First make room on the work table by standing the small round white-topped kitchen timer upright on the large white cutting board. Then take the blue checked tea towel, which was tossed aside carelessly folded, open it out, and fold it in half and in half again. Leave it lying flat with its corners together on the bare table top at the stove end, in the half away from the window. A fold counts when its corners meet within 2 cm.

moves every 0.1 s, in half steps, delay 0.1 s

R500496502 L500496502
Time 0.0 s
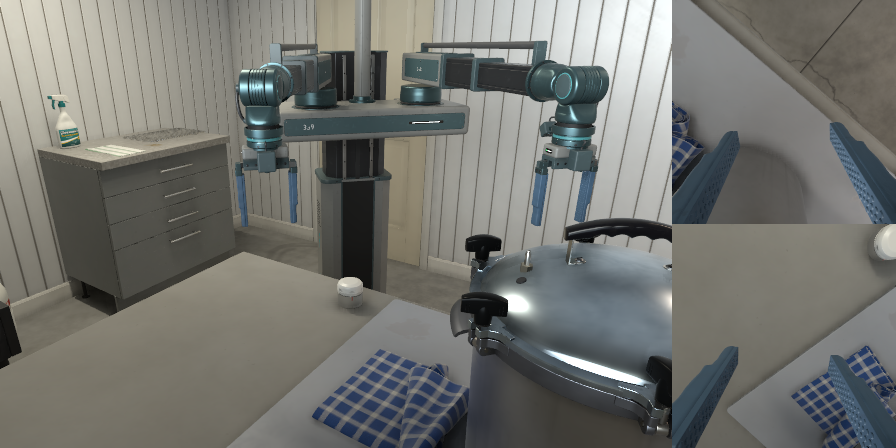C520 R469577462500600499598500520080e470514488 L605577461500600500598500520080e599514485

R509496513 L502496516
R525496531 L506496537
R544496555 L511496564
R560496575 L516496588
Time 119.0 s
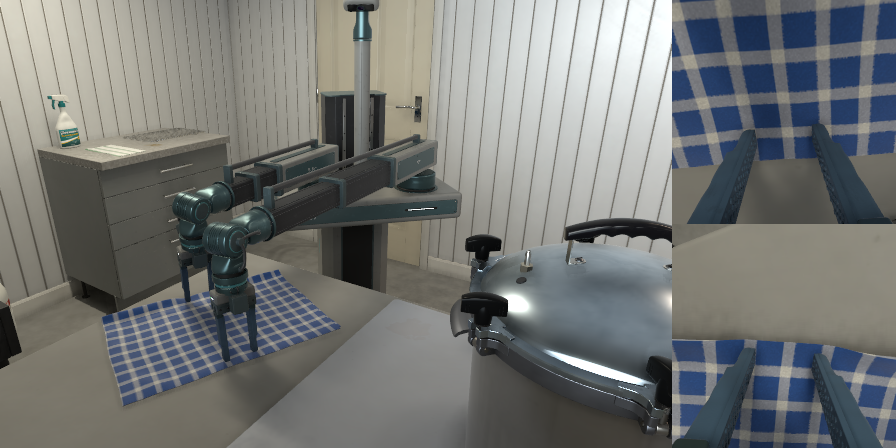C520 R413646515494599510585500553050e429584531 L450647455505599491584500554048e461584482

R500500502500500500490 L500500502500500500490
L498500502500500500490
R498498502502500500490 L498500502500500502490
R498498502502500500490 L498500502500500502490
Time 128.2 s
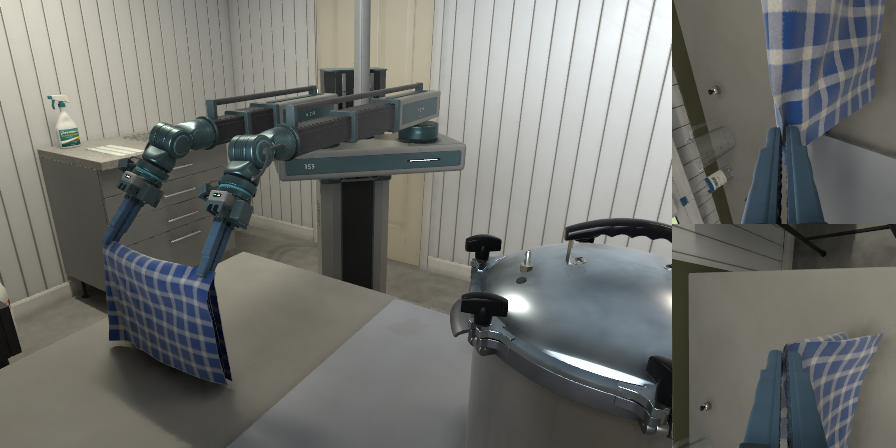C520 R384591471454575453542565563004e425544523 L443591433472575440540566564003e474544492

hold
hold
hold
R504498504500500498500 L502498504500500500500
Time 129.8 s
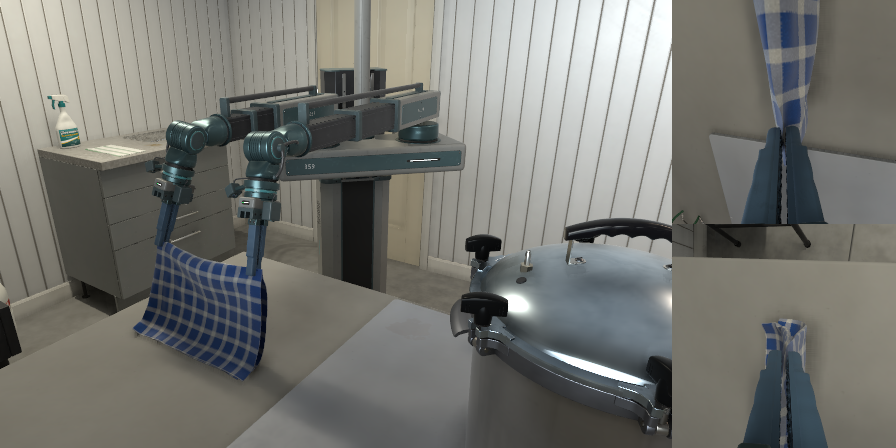C520 R402604498475595483553528580004e430544531 L461604459493595471551528581003e478544499

R516512524530500481500 L514512524530498481500
R512506519528500481500 L512506519528498481500
R510500515522500484500 L511502513522500484500
R509498511515500490500 L507498511515500490500
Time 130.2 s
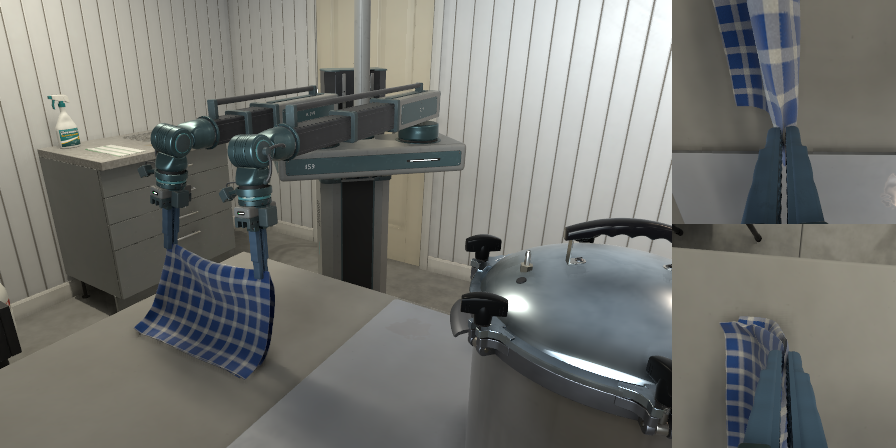C520 R405606502488599503555504583004e424544522 L463606463507599491553504585003e472544491

L505496507509500495500
R502494504502500498500
hold
hold
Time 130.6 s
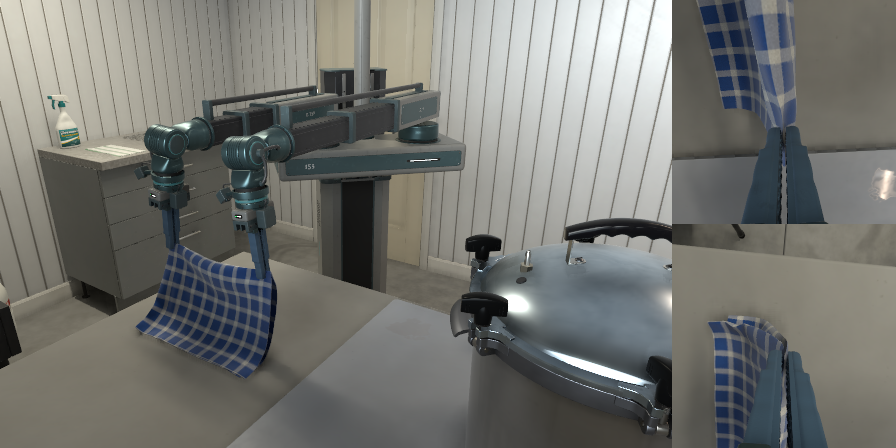C520 R405606503491599507555500584004e423544521 L464606464509599495553500585003e471544489

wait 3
R502498500 L502500502
R502512500e500516498 L502512502e498516498
R502528502e500532500 L502528502e498532498
R502542502e500540500 L500542502e500540498
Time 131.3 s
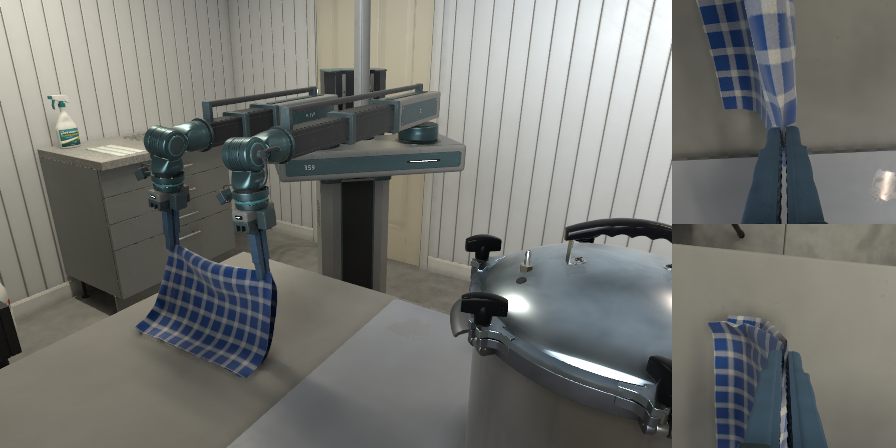C520 R405609502491599507555500583004e423547521 L464609464509599494553500585003e471547489

R502546502e500544500 L500546502e500544498
R502544502e500544500 L502544502e500544498
R500536502e500540498 L502536502e498540500
R500518502e500522498 L502518502e498522500
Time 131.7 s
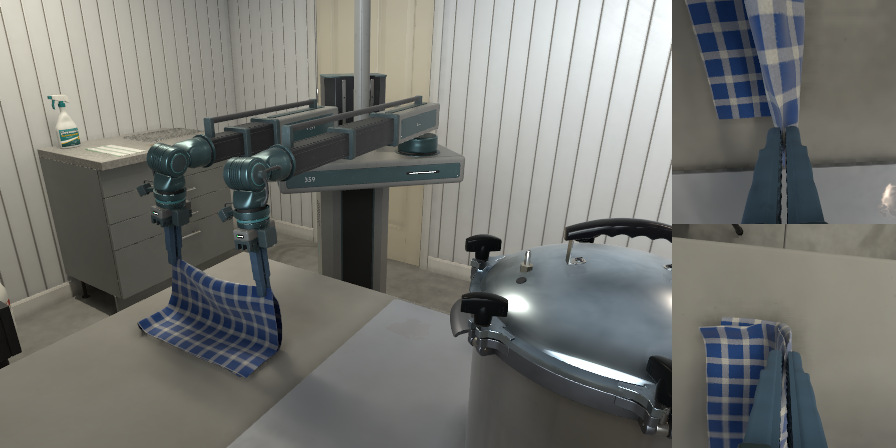C520 R405619502491599506555500583004e423557521 L464619464509599495553500585003e471557489

hold
hold
hold
R502496502
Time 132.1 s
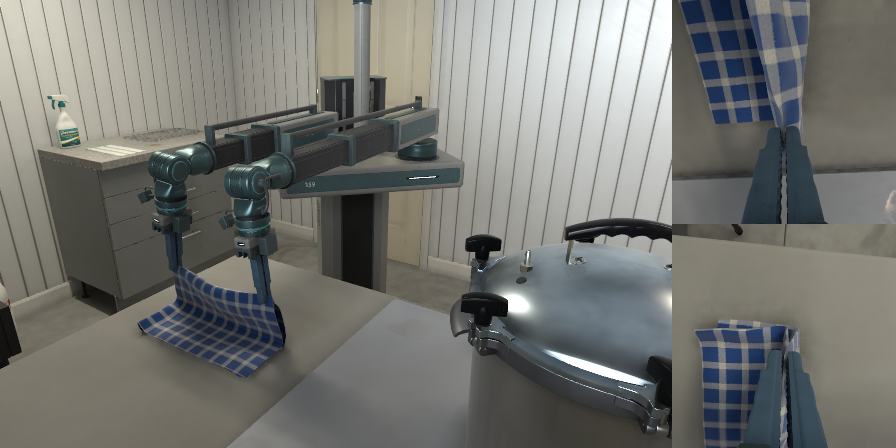C520 R405620502491599507555500583004e423558521 L464620464509599494553500585003e471558489

R510496515 L510496515
R526496541 L526496539
R538494558500500502500 L538496556
R541494563 L541496563500502500500
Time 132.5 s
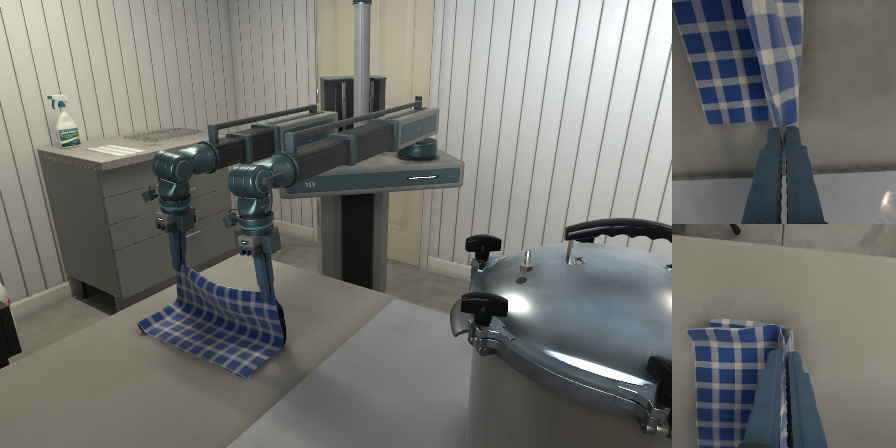C520 R410620510490599507555500583004e428558528 L468620471509599494553500585003e476558496

R531496548 L533496548
R514496522
L504498504
R500496500502500500500
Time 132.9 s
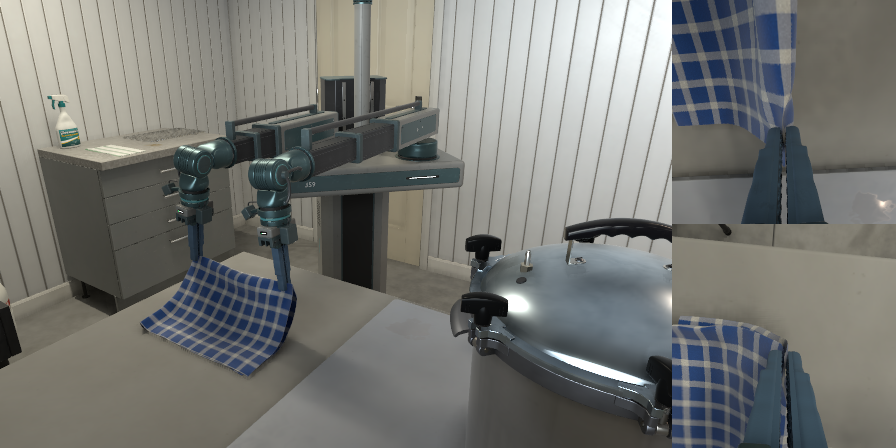C520 R414620516490599506555500584004e432558534 L472620477509599494554500584003e480558502

hold
R502496502
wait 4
R502506502e498510500 L500506502e500510498
R502522502e498526500 L502522502e500526498
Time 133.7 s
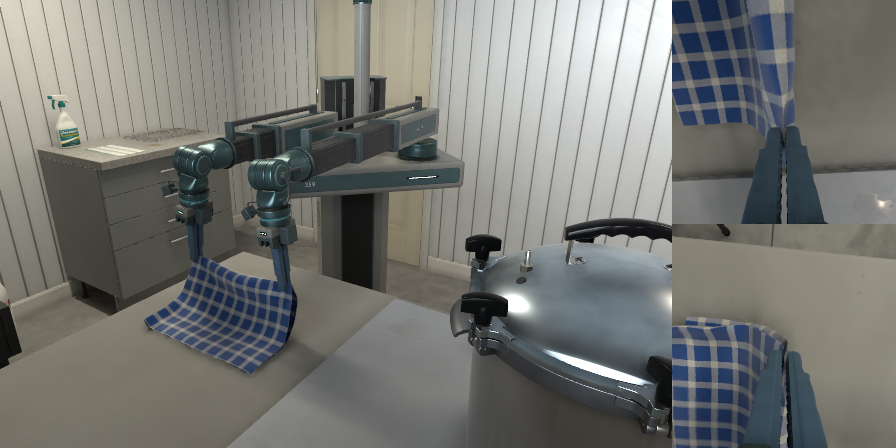C520 R414620515490599507555500584004e432558533 L472620477509599494554500584003e480558502

R500536502e498538502 L502536502e500538498
R500544502e498542502 L502544502e500542498
R502542502e498544502 L500542502e500544498
R502534502e500536500 L502534502e500536498
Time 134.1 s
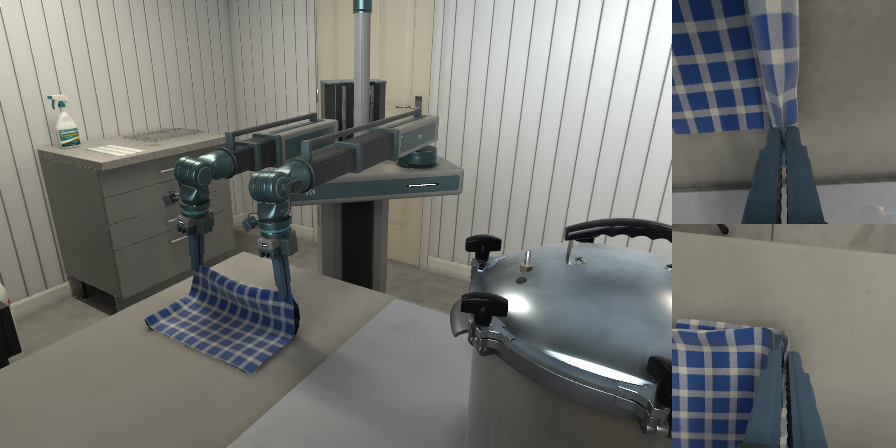C520 R413629516490599507555500583004e432568533 L472629477509599495554500584003e480568502

R502516502e500520500 L502516502e500520498
hold
hold
hold
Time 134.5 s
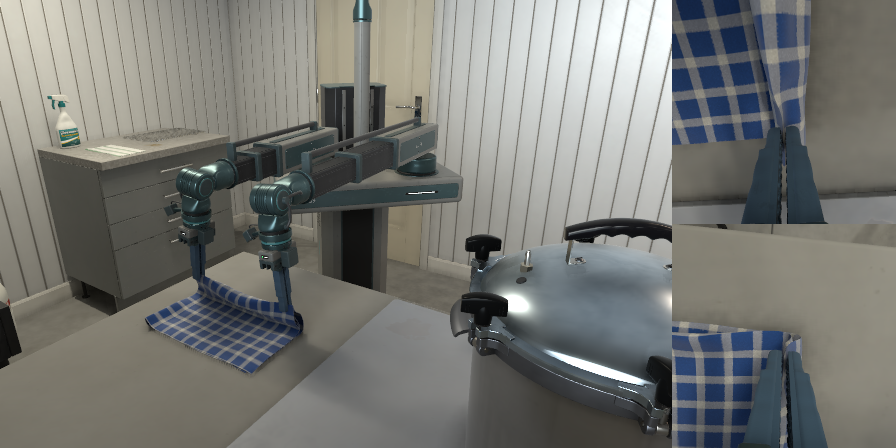C520 R414633516490599507555500583004e432570533 L472633477509599494554500584003e480570502

R504496504 L502496504
R510496517 L510496517
R519496530 L521496530
R524496537498500500500 L524496537500498502500
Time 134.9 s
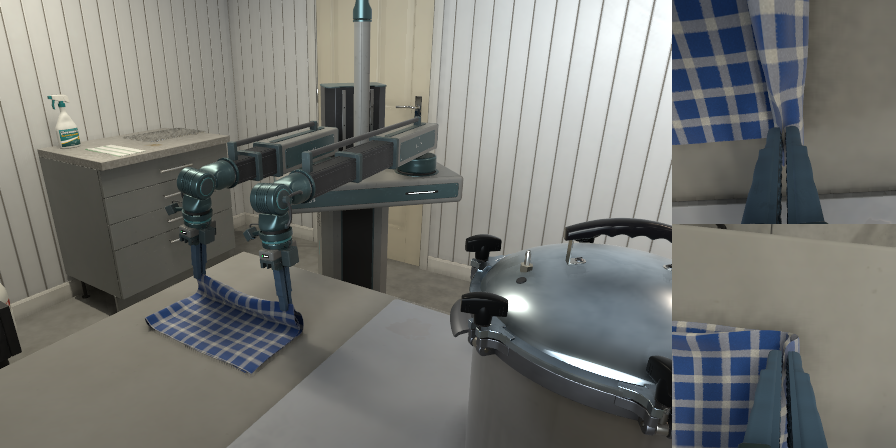C520 R415633518490599507555499584004e434570537 L474633479509599494554500584003e482570506

R522496535 L522496535
R514496522 L514496522
hold
hold
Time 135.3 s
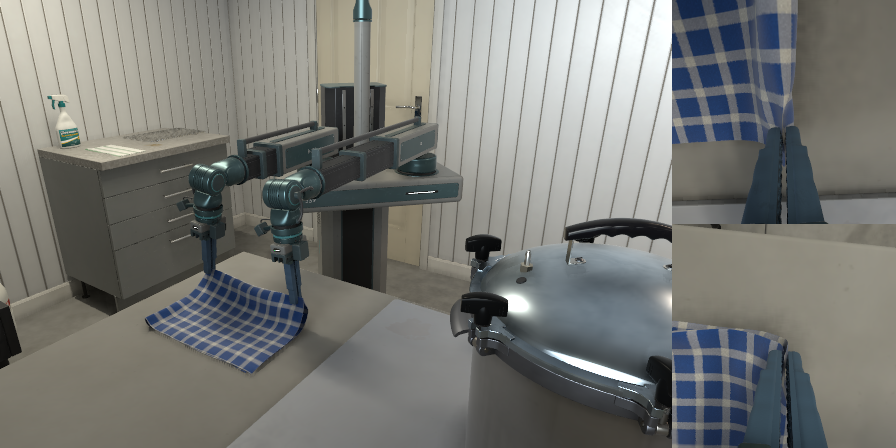C520 R419632523490599506555500584004e437570542 L477633485508600494553501585003e485570510

hold
hold
hold
R502500502 L502500502
R502512502e498516500 L502512502e498516498
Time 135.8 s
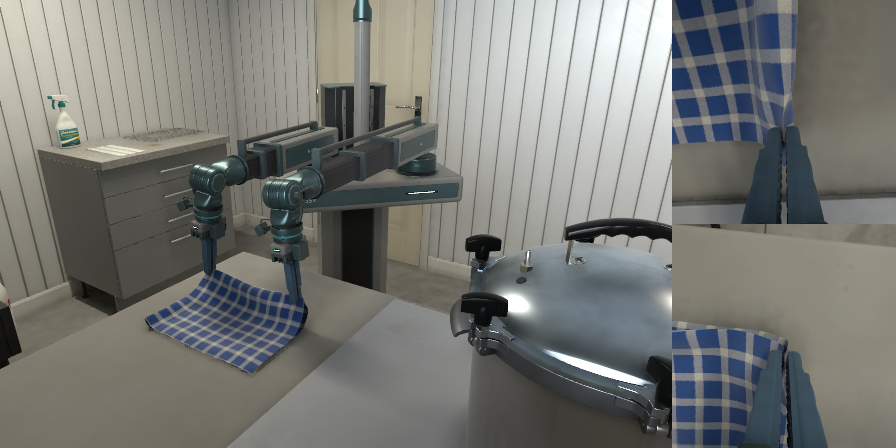C520 R419633523490599507555500584004e437570542 L477633485508600495553500585003e485570510

R502528502e498532500 L502528502e498532498
R502538502e498540500 L502538502e498540498
R502538502e498542500 L502538502e498542498
R502528502e498532498 L502528502e498532498
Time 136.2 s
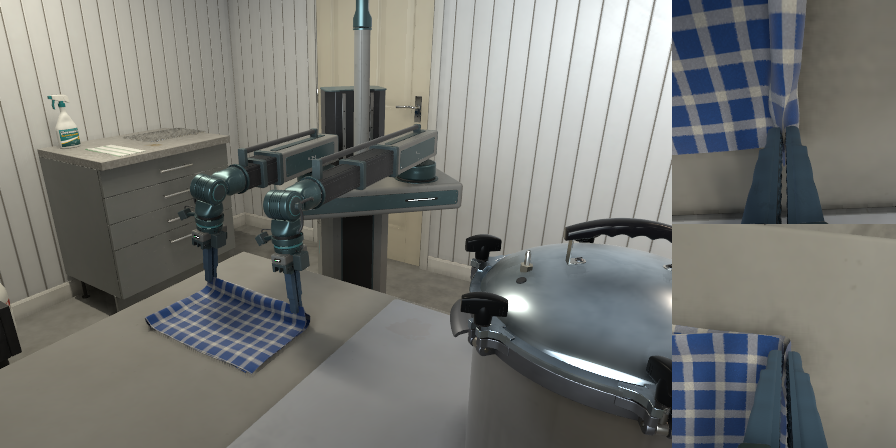C520 R419642523490599507555500584004e437578542 L477642485508600495553500585003e485578510

R500510500
hold
L500496500
R502498502
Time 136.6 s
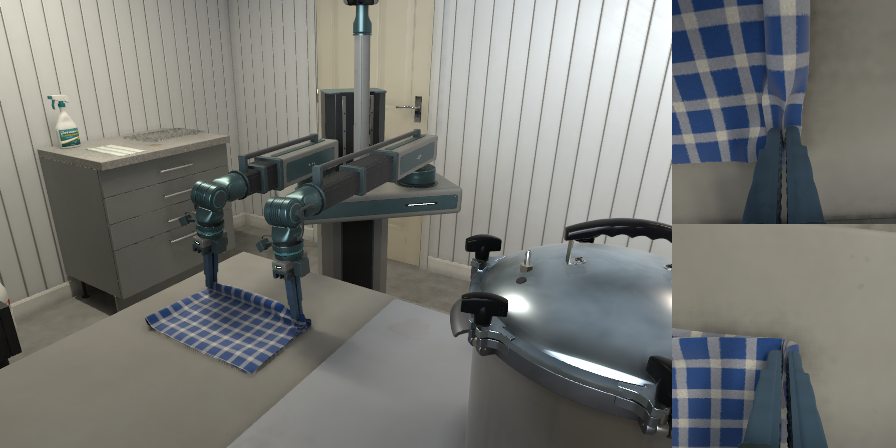C520 R419642523490599507555500584004e437580541 L477642485508600495553500585003e485580510

hold
hold
R507496511 L509496511
R514498522 L516498522
R521496532 L523496533
